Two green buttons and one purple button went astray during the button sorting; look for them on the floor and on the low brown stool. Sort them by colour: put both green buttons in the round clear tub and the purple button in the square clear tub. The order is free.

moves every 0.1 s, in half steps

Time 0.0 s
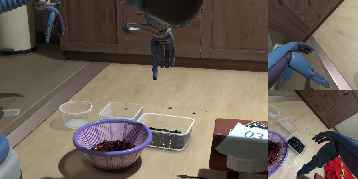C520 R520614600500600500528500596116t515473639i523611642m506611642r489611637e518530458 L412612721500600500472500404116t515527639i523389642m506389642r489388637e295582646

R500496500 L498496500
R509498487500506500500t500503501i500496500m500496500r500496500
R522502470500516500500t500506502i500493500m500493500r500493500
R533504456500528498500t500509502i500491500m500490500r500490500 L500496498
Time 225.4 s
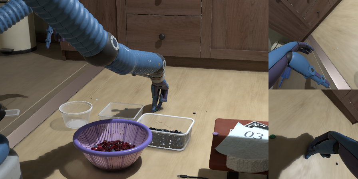C520 R520693709486598484543520588009t515523644i522548640m506546640r491532571e472590592 L412618721500600500472499404116t515527639i523389642m506389642r489388637e317607624

Ri498508500
Ri499502500
Rt500505500i500496500
Ri501492500
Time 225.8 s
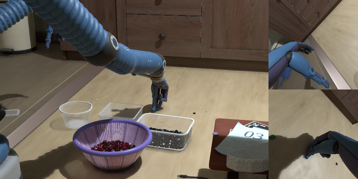C520 R520692709486598484543520588008t515525644i522549640m506546640r491532571e472590592 L412618721500600500472500404116t515527639i523389642m506389642r489388637e317607624

Ri501492500
hold
Ri500500499
Ri500502500
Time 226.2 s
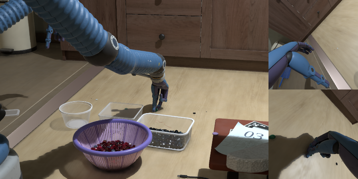C520 R520692709486598484543520588003t515528644i522544640m506546640r491532571e472590592 L412618721500600500472500404116t515527639i523389642m506389642r489388637e317607624

hold
hold
Ri500501500
hold
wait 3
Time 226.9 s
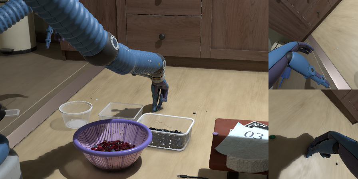C520 R520692709486598484543520588004t515528644i522546640m506546640r491532571e472590592 L412618721500600500472500404116t515527639i523389642m506389642r489388637e317607624

R500496498
R499502494
R499504494498500500500
Rt500501500
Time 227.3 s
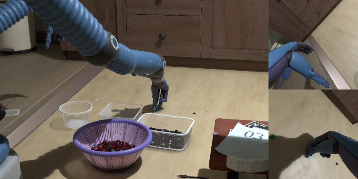C520 R520693709486598484543520588003t515528644i522545640m506546640r491532571e472590592 L412618721500600500472500404116t515527639i523389642m506389642r489388637e317606624

Rt500502500i500501501
R497502493i500502502m499501501
Ri501503502
Rt500502500i501504503m499502502
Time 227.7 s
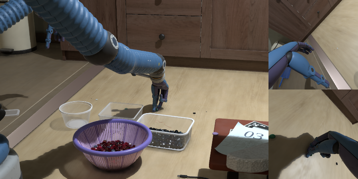C520 R520693709486598484543520588002t515529644i522545640m505546640r491532571e472590592 L412618721500600500472500404116t515527639i523389642m506389642r489388637e317607624

R499500496t499502500i501505503m500502502
hold
Rt500499500i500501500m501500499
Rt501498500i501502499m502500498
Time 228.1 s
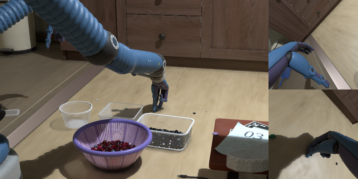C520 R520693709486598484543521588002t515529644i522545641m505546640r491532571e472590592 L412618721500600500472500404116t515527639i523389642m506389642r489388637e317607624

Ri501503499
Rt501498500
Rt500498500i501503502m500501501
Ri500502503m499501502
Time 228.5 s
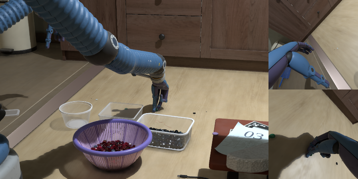C520 R520693709486598484543521588003t516528644i523547639m507546639r491532571e472590592 L412618721500600500472500404116t515527639i523389642m506389642r489388637e317607624

hold
Rt499500500i499500501m499500501
Rt499501500m499499500
Ri500500501
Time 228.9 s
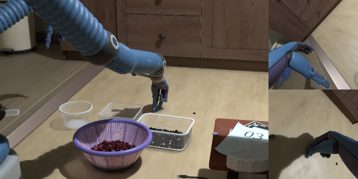C520 R520693709486598484543521588004t515527644i522546640m506546640r491532571e472590593 L412618721500600500472500404116t515527639i523389642m506389642r489388637e317607624

R497498495t499502500i501501501
Rt500502500i502502501
Rt500502500i502503501
Rt501502500i503505501m501501500
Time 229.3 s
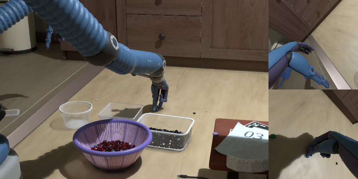C520 R520693709486598484543521588002t514529644i523545640m505546640r491532571e472590592 L412618721500600500472500404116t515527639i523389642m506389642r489388637e317607624

Ri502506501m502501500
hold
R498498498
hold
